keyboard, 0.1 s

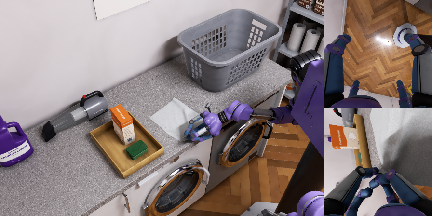R 100 1219 1007, -85 51 -11, 47 66 -59, 1, tips 0 -10 179, -19 0 147, 0 11 179, -34 0 132. L 370 1009 356, 0 100 0, -23 0 97, 195, tips 0 110 179, 110 0 179, 0 -110 179, -110 0 179. Camera 1266, -2 71 70, 100 3 0

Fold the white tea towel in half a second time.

R> a1 r3 w4 k2 e2 j1 x1
